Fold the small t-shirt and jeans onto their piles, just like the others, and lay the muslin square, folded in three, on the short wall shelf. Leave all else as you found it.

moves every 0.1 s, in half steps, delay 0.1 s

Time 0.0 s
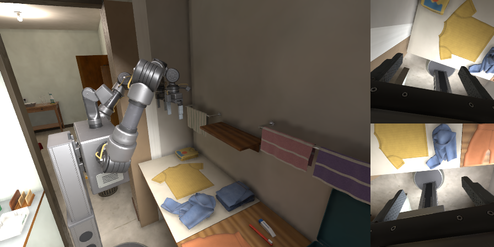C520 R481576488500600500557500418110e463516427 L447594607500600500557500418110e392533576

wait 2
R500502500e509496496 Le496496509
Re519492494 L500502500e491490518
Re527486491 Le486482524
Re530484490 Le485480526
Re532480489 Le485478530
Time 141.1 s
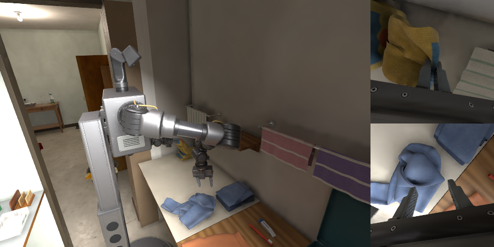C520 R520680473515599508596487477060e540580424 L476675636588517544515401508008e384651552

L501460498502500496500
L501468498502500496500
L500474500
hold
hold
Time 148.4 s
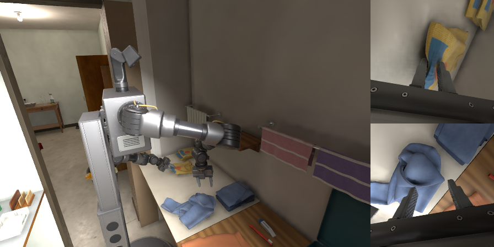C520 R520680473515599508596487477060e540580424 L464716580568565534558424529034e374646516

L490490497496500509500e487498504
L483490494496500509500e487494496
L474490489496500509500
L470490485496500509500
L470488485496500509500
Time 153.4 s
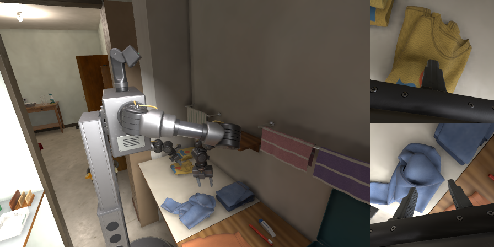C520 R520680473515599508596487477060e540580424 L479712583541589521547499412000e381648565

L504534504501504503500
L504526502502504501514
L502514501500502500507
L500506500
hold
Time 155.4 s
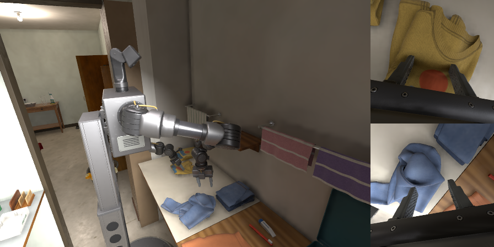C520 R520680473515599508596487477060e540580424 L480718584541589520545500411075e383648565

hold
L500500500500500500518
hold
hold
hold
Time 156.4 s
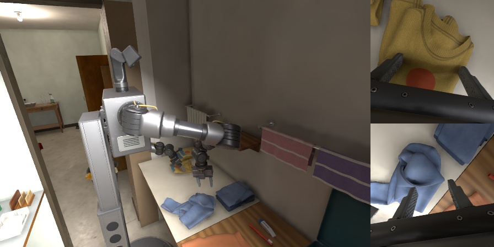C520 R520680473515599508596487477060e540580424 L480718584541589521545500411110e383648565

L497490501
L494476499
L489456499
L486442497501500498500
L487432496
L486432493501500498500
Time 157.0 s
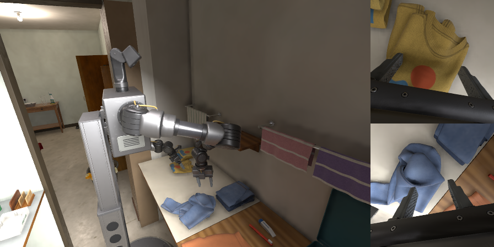C520 R520680474515599508596487477060e540580424 L478709583541589521545500411110e378647565

L489438495
L491454496
L496474498
hold
hold
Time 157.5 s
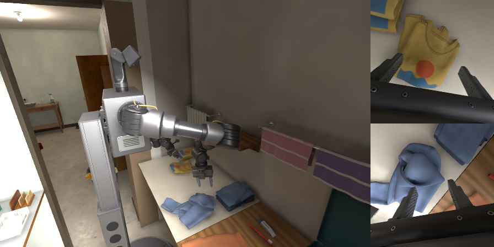C520 R520680473515599508596487477060e540580424 L476697582542588521545500411110e376648562

hold
hold
L503512504502504501494
L503528508504508502485
L504544513505512503500e505490536
L504554513506514505491
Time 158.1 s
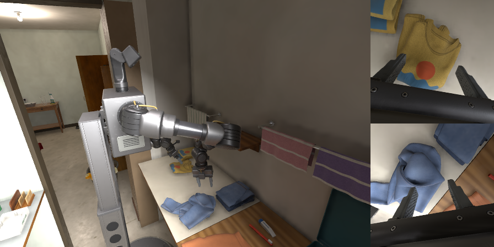C520 R520680473515598508596487477060e540580424 L476702583542588521541503409095e377647566

L504554513504512504500
L502552510504510502500
L502546505502506501500
L499542502
L500534500
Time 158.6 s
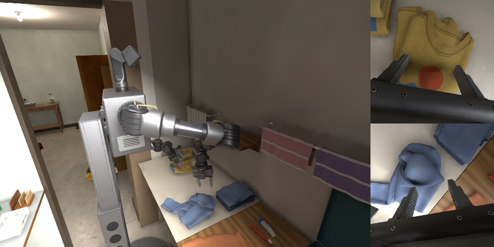C520 R520680473515599508596487477060e540580424 L477714586541589520534506406089e380646570

L500526500
L503514495
L503506486
L502500474
L503500463500498500500
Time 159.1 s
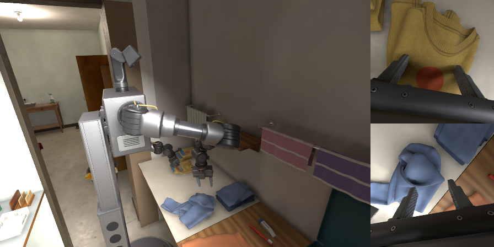C520 R520680474515599508596487477060e540580424 L477718584541589521534506406089e381647568

L504498451498496499500
L504498444
L504500435498498499500
L503500432498498499500
L504500426498496499500
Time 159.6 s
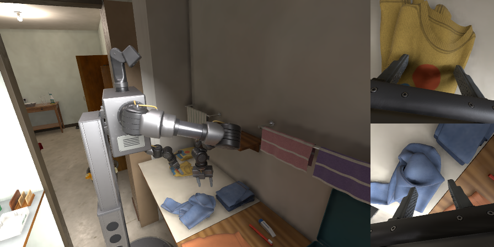C520 R520680474515599508596487477060e540580424 L478718569541589520536505407089e381648563

L504502426498496499500
L506502425498496499500
L506502429498496499500
L504500430
L501500436498496499500
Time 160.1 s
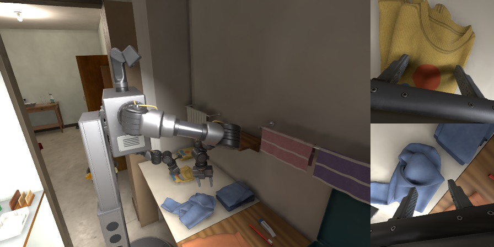C520 R520680473515599508596487477060e540580424 L480718552541589520539503408089e385650556

L500500446e518506482
L502502456
L502502470
L502498479500500500497
L502494492502502501500
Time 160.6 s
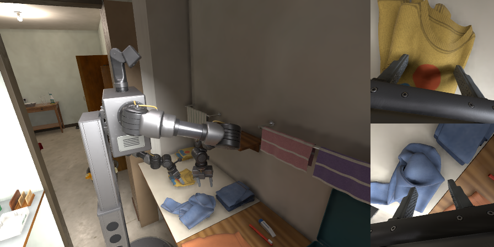C520 R520680473515599508596487477060e540580424 L480718542541589521541503409089e388651553

L503488499501508503490
L503480508504516506500
L504470511506522510490
L504462513508528511492
L506458514509532513492
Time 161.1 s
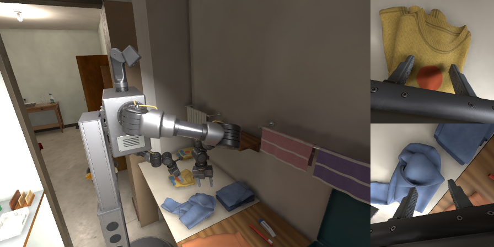C520 R520680473515598508596487477060e540580424 L481712543539590519527508404069e390651558

L504456518511534514500
L507456517511534514483
L504460518509534513500
L504464513507530513495
L502472510506524510500
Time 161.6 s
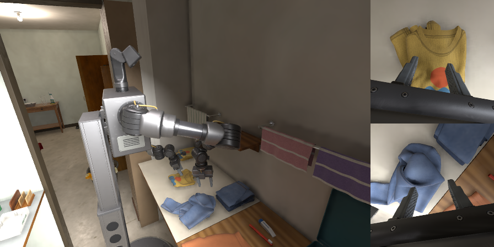C520 R520680474515599508596487477060e540580424 L482702547533593516498517402049e392649566

L503476508505518507500
L502488505504510504500
L501494503
hold
hold
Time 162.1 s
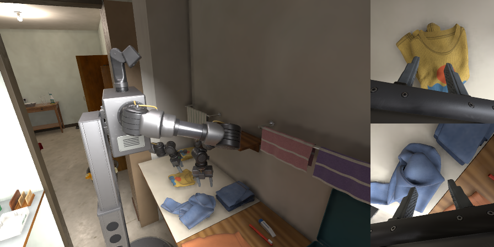C520 R520680474515599508596487477060e540580424 L482699549531594516489520403049e394649568

hold
hold
R496506513499498502503 L502500501499506502500
R491512527499494502494 L504502506498512504503
R485518539501490503500 L504504511499518506500
R483522547500486504487 L504504515500522509494
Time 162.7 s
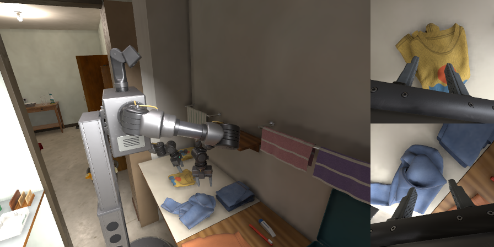C520 R519682478514599508597488480063e539582428 L483700549530594513482519404052e391650560

R481526555500484504500 L503504517500526509500
R479528561500484504483 L504504518500528509493
R474528565501484507500 L506506519500530509500
R474528570501482507479e480520562 L508506520500532509500
R472528569502482505500e478520563 L506508519499534511500
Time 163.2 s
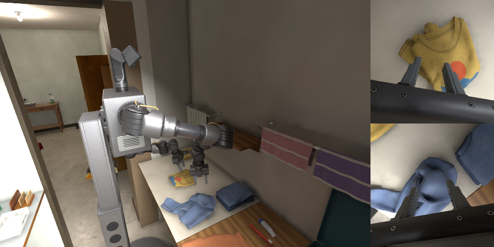C520 R513689493507599510600493494042e535588440 L484701554525597506458516411043e393652543

R472530569500480504500e475520564 L506506519500534509497
R473528563500482504500e474522556 L505508516498530508507
R477524560500484504497e474518552 L504506515499528506500
R478524554503484504500e477514547 L503508513499528506500
R478524554503484504500e475516546 L504508511499528506500
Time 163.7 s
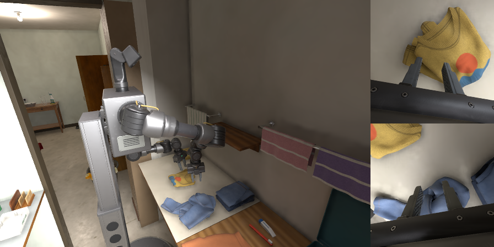C520 R507695508502599511600497509039e529593454 L485703558519598499435512425040e401652534

R478528549503484504500 L504512509498528504500
R479526552503484504500 L504512509498530504497
R479528552503482504500 L504514509498530504500
R479528552503482504503 L504514509498528504507
R478530549503484504500 L504514509497528501500
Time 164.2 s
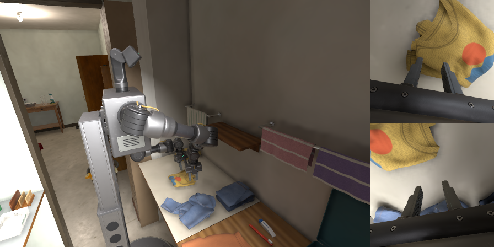C520 R502702521497599512597500523041e522598465 L486706560515599493418508443037e408652532

R478528545503486504495 L503514508497526501500
R479526538504486502500 L504512506497524501500
R483522534502488501500 L503512504499522502500
R487518527502490501500 L503510504499518502503
R492512521502494501500 L502508505500512500500
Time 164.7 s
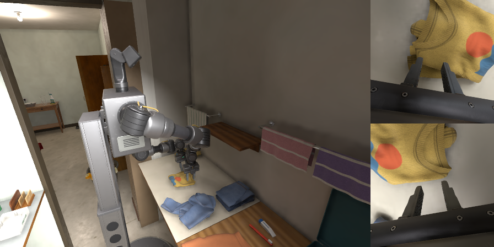C520 R497708530493599513594502534036e513602473 L487709561512599489408506461040e413651532

R496506512502496501500 L501504503498506499496
hold
R500500500
hold
hold
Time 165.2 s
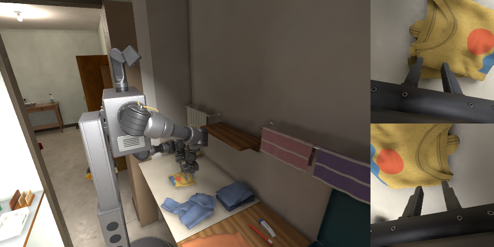C520 R497709532493599514593502536036e512603474 L487710562512599487407506463036e414651532

hold
hold
R500514500 L500510500501500503500
R501528498500502500500e481526502 L502522501500502504500
R501540498e473538496 L504530502500502504500
R501540498498504499500e470536496 L504532502498500504500
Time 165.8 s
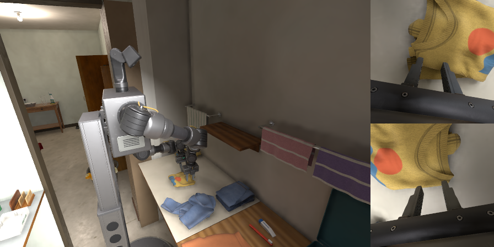C520 R497713531493599514594502535036e509607474 L487712562510599487407505464036e414651535

R501538498 L502528501
R500530500 L500522500499500502500
R500522500 L501516498
R500516500501500498497 L501512498
hold
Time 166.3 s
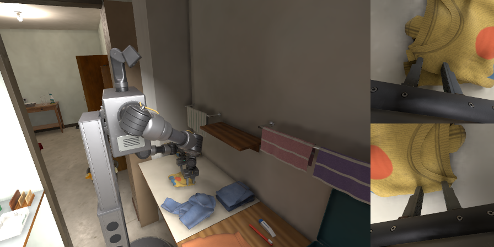C520 R497720531493599513594502534036e503612475 L488718562508599487407503464036e415651538

hold
hold
L498500499500500500497
hold
hold
L500500500500500500496
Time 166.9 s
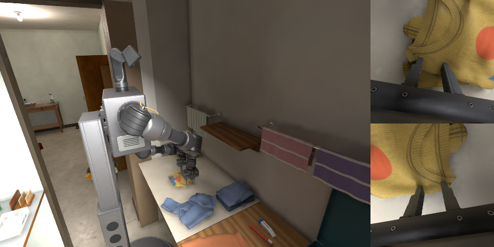C520 R497721531494599514594501534034e503612475 L488719562508599487407503464033e414651538

R499502497499500502495 L500500500500500500496
L498500499
R499502497500500500490 L496500498500500500493
R497502496
R495502497500500500490 L496502498500500500494
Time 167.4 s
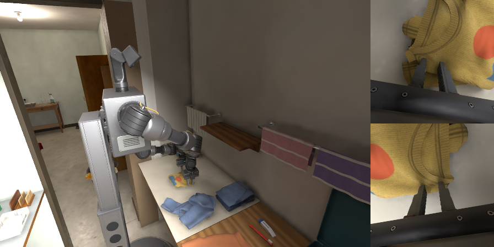C520 R497721531494599514594501534024e504612474 L487719561508599487407503464022e414651537

R495502497499500502490 L495502497
R495502497499500502495 L494500499500500500493
R495502497 L494500499
R495502497500500500496 L495500497500500500497
R495502497
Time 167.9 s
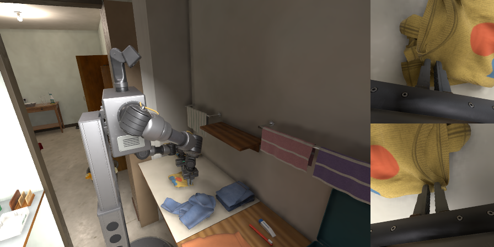C520 R496721531493599514594502534006e504612474 L486719561508599487407503464003e413651536

R496504496 L496500498
R496504496
L496502500
R497504496500500500490
hold
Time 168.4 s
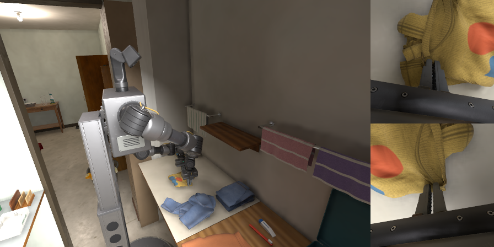C520 R495721530493599514594502534004e504612473 L485719561508599487407503464003e412651536

hold
hold
hold
R499502497 L500500500
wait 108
R500498500 L499496502504498497500
R500492500499500497500 L497490501505498494500
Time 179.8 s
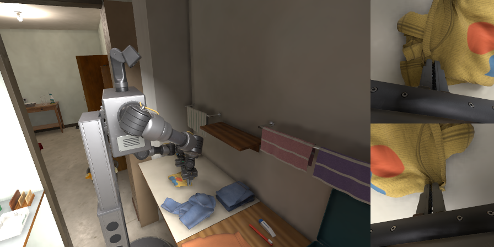C520 R494721530493599514594501534004e505612473 L485719561508599487407503464003e411651536

R499484502503498495500 L496484503507496490500
R499478502504498493500 L496480503507496486495
R501474503504498493500 L496478503508494484500
R500472504504496491500 L495476502509494482500
R499468506504496491500 L494472504511494483500
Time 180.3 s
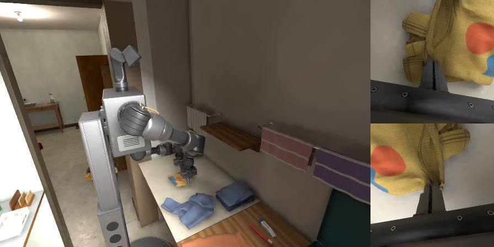C520 R494716531498599516593496535003e509610471 L484714561519598493409515461002e403652534

R497468505503496490500 L494470504508496484500
R499464506503498490500e516476504 L494466504508496484500
R497462505504498491500e518474504 L494464504508494484500
R497456505505498489500 L491458504509492482500
R496452504505496489500 L488454505507492481500
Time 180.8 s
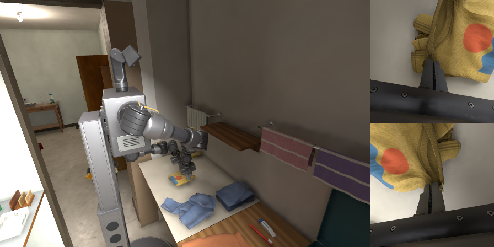C520 R494707532505598520592488537003e513604472 L483706562532595502414530459002e392652533

R493448505506496487500 L484452505507492481500
R490446506506498487500 L485452504508494484500
R490448506506498487500 L487452504508494484500
R493448505506498487500 L487450504508494484500e448490514
R494450504506498487500 L485452504506494483500e449490517
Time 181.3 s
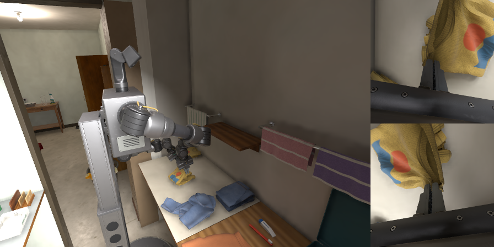C520 R492695534515596525589476539003e516598472 L479694563545589510422545456002e380651534

R494452504505500489500 L485454499507496486500e450490524
R493456501504502491500 L487456498507496486500e455490527
R496456500504502491500 L491454496509498487500
R494454499504502491500 L489454499509498487500
R492454498504502491500e496474521 L489454499509498487500
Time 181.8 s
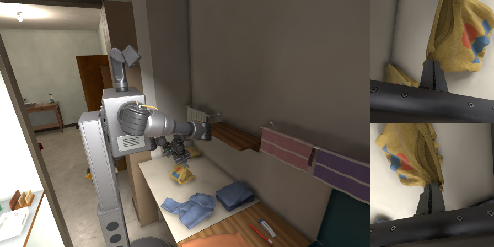C520 R491683534523593530587467537003e517593475 L476683563555582517430557457002e370648539

R490454497504502491500 L491454500509498487500
R490456497506502492500 L492456498508498488500
R490460497506502492500 L492460498508498488500
R493464496504502493500 L492466498507498490500
R495472497503500495500e492476521 L494472499506498492500
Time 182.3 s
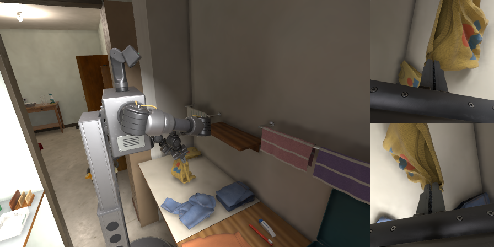C520 R488672533529590534585460534003e516588479 L474672562563574523436566460002e367647529

R496478500502500496500e492472521 L496480500503498495500
R498488499 L497488501
L499496502501500498500
L500500500
hold
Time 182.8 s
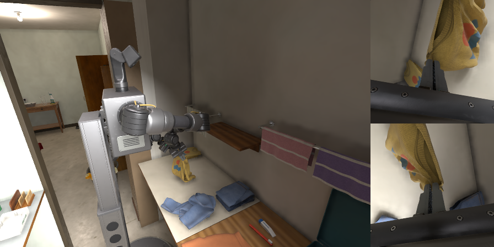C520 R488669533531589535584458533003e515584481 L473669562565572525439569461002e366646527

hold
hold
hold
hold
hold
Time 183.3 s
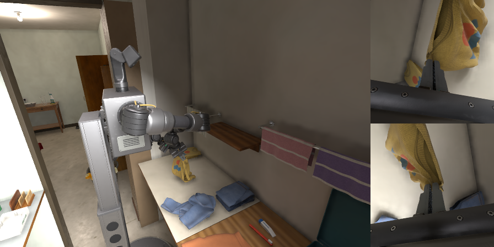C520 R488669533531589535584458533003e516584481 L473669562565572525439569461002e366646526

hold
hold
hold
hold
hold
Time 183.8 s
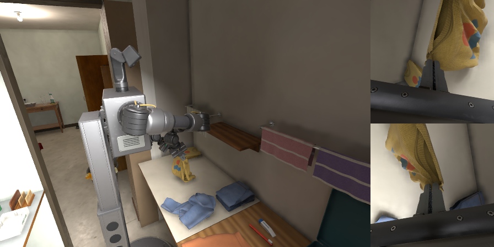C520 R488669533531589535584458533003e516584481 L473669562565572525439569461002e366646527

hold
hold
hold
hold
hold
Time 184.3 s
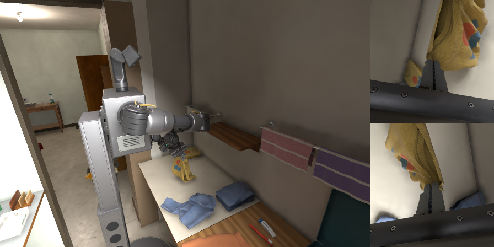C520 R488669533531589535584458533003e516584481 L473669562565572525439569461002e366646527

hold
hold
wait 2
R491508496 L489508495
R479518492499500502500 L480516490
R466528488497500505500 L467526486499500502500
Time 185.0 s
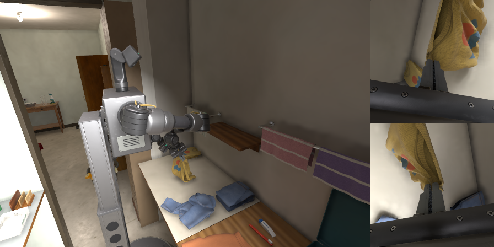C520 R485671532530589534585459534003e515585482 L471671561565572525439569461002e363645527

R458532486496498507500 L461530485
R453538481496498507500 L454536484
R453542479496498507500 L453540483499500502500
R451544478496498507500 L450542479
R451542478496498507500e479532503 L451540478499500502500
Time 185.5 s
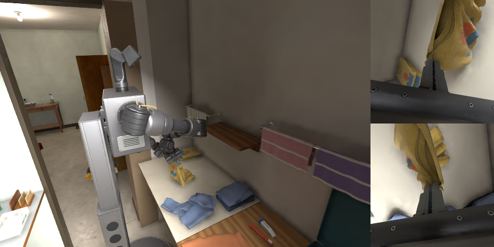C520 R475680528525591532586464536003e510594482 L461679557564573524438568460002e350639530

R452540480496498507500 L453540479499502502500
R455540482496498507500 L456542480
R459540484496500507500 L461542485498500504500
R459542484496500507500e481548484 L462542488
R461540485499498506500e480558472 L462542488498500504500
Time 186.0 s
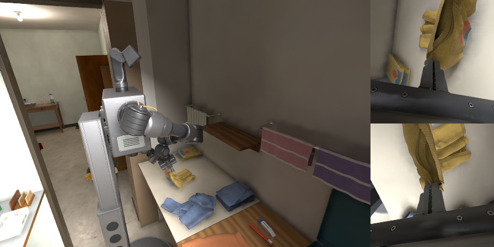C520 R464690524519594529588471538003e505603481 L450689553563574523437566460002e341633531

R462540483499498506500e480564463 L460542487498502504500
R463540484e478562462 L461542485498500504500
R462542483500500504500e478562460 L460540487498500504500
R465540485500500504500e478554462 L462538486498500504500
R465538485499498506500e482544469 L464538487497500505500
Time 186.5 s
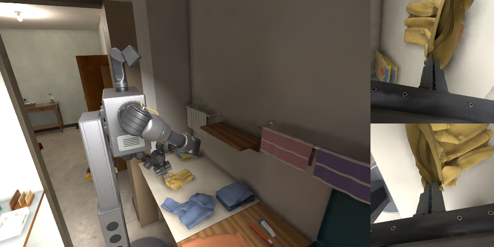C520 R455700520515595529589475539003e500618472 L441699549561576522434564459002e336629532

R469536487e480538472 L467536486
R469536487498498504500e480536472 L469534487498502504500
R470534488498500504500e480530477 L469532487498502504500
R470530488498500504500 L470532488498500504500
R470528488500500504500 L471530486498500504500
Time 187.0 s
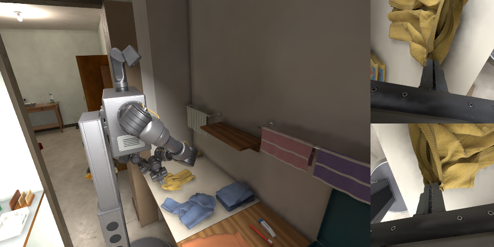C520 R447709517511595528589478540003e495626467 L433708546558579520432561459002e333627532

R470528488500498504500e485520486 L471530486498500504500
R473528487498498504500e482526478 L473528487498500504500
R473526487498498504500 L475526488498500504500
R477524488498500504500 L477524488
R479522489 L479522489498500504500
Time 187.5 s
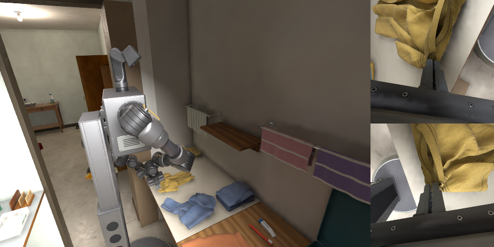C520 R441715514508596527589481541003e491631463 L427714543556580519431558458002e332626532

R484516492499500502500 L484518492
R487512494499500502500e492512489 L489512495
R493506496e495510488 L493506496
hold
hold
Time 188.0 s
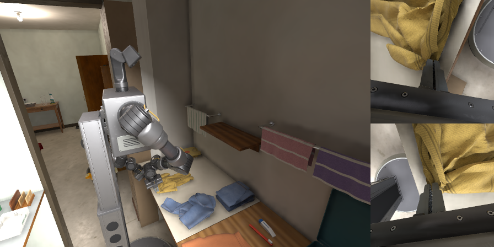C520 R438718513507596526590482541003e489633462 L424717541555581518430557457002e332626531

hold
hold
R500498500498498504514 L499498502500502504514
R501496498497498505527 L499494502499502511528
R501496498497498505500 L501492503497502514500
R502494501497498505525 L503488504497502514513
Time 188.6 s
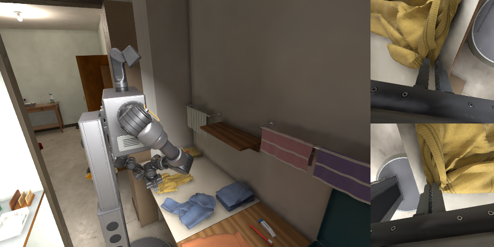C520 R438718512505597525590484542014e490632461 L424717542552584517427554458026e332626532

R506488501497498505500 L504482506497502514500
R511480501496498504500 L504476509499500515500
R518470500494500504500 L508466515500500513500
R523462498492500503503 L512458521502500514503
R528458498492500503500 L514454525502500514500
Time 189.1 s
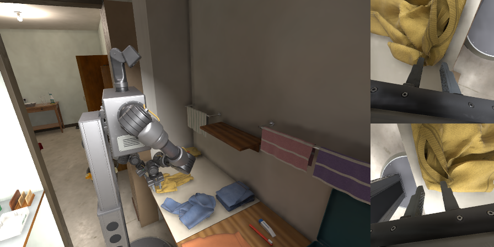C520 R440713513501598522590489543035e492631461 L425711544542589516421544458035e333627532

R530460499493498501500 L516456526501500516500
R530468499493498501500 L518466527499500515500
R529478501491500500500 L521476526497500514500
R530488504492500503500 L522490527497500514500
R529498505495500502500 L525500526496500513500
